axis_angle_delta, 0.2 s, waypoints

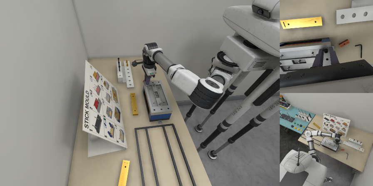R 625 -124 971, 0 0 -100, 11 -99 0, 21. Base. Camera 813 497 1564, -16 -65 -74, -98 18 5

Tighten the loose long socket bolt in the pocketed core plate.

position: 0.1 0.0 0.0; rotation: 0.00 0.00 1.00 31.5
base: 0.0 0.0 0.0
